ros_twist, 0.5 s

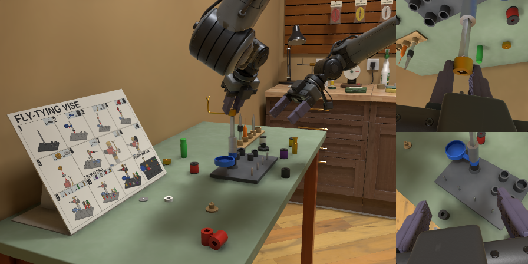R 153 -257 174, 61 46 -64, 60 -80 0, 94. L 304 -193 204, 38 -43 -82, 76 65 0, 25. Base. Camera 58 954 424, 29 -93 -24, -96 -29 -3

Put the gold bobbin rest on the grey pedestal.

right_twist: {linear: {x: 0.000, y: 0.000, z: 0.000}, angular: {x: 0.00, y: 0.00, z: 0.00}}
right_gripper: {position: 0.094}
left_twist: {linear: {x: -0.001, y: 0.002, z: -0.020}, angular: {x: 0.00, y: 0.00, z: 0.00}}
left_gripper: {position: 0.001}
cmd_vel: {linear: {x: 0.000, y: 0.000}, angular: {z: 0.000}}
